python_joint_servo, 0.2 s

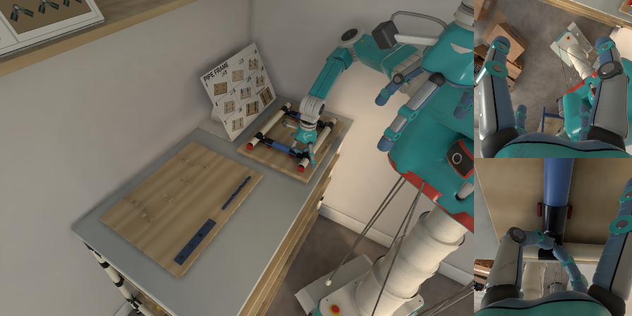R joints -41 78 2 130 60 -66 -140, 167 -480 856, 0 0 -100, -98 19 0, 5, tips 0 -9 111, 95 0 110, 0 9 112, -96 0 109. L joints 132 18 -76 41 -57 115 -31, 417 -18 1390, 0 0 -100, 0 -100 0, 126, tips 0 73 123, 73 0 123, 0 -73 123, -73 0 123. Torso joints 523. Base. Camera 770 129 1616, -33 -64 -70, -89 45 0
right.servo_j([-0.720, 1.359, 0.043, 2.262, 1.050, -1.157, -2.446])
right.gripper.move(0.005)
right.move_thumb(0.000, -0.009, 0.111)
right.move_index(0.095, 0.000, 0.110)
right.move_middle(0.000, 0.009, 0.112)
right.move_ring(-0.096, 0.000, 0.109)
left.servo_j([2.304, 0.323, -1.327, 0.720, -0.989, 2.002, -0.536])
left.gripper.move(0.126)
left.move_thumb(0.000, 0.073, 0.123)
left.move_index(0.073, 0.000, 0.123)
left.move_middle(0.000, -0.073, 0.123)
left.move_ring(-0.073, 0.000, 0.123)
torso.move(0.523)
base.move(0.000, 0.000, 0.000)

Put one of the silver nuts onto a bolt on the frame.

right.servo_j([-0.706, 1.351, 0.020, 2.253, 1.036, -1.153, -2.447])
right.gripper.move(0.001)
right.move_thumb(0.000, -0.001, 0.106)
right.move_index(0.095, 0.000, 0.109)
right.move_middle(0.000, -0.003, 0.102)
left.servo_j([2.305, 0.320, -1.327, 0.716, -0.990, 2.003, -0.538])
